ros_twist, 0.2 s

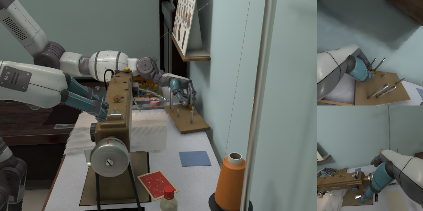R 552 -452 306, 12 70 -71, 98 -18 0, 119, tips 21 -14 152, 30 130 154, 6 130 155. L 836 164 38, 30 -78 -55, -92 -38 4, 0, tips 22 -45 153, 24 -74 155, 9 -56 78. Base. Camera 751 -984 547, -3 91 -41, 100 3 -2

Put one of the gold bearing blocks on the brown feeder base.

right_twist: {linear: {x: 0.000, y: 0.000, z: 0.000}, angular: {x: 0.00, y: 0.00, z: 0.00}}
right_gripper: {position: 0.119}
right_thumb: {thumb_x: 0.000, thumb_y: 0.000, thumb_z: 0.000}
right_index: {index_x: 0.000, index_y: 0.000, index_z: 0.000}
right_middle: {middle_x: 0.000, middle_y: 0.000, middle_z: 0.000}
left_twist: {linear: {x: 0.003, y: -0.002, z: -0.007}, angular: {x: 0.00, y: 0.00, z: 0.00}}
left_gripper: {position: 0.000}
left_thumb: {thumb_x: -0.008, thumb_y: 0.050, thumb_z: 0.016}
left_index: {index_x: -0.005, index_y: -0.043, index_z: 0.020}
left_middle: {middle_x: 0.000, middle_y: 0.000, middle_z: 0.000}
cmd_vel: {linear: {x: 0.000, y: 0.000}, angular: {z: 0.00}}
